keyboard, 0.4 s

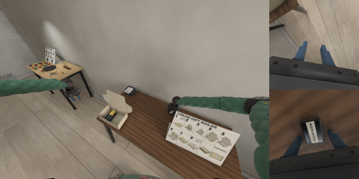R 424 891 597, 0 100 0, 63 0 -77, 78. L -573 673 597, 0 100 0, -94 0 -34, 39. Base. Head 0 41. Camera 905, 0 67 75, 100 0 0

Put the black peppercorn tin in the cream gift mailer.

R> f1 x14
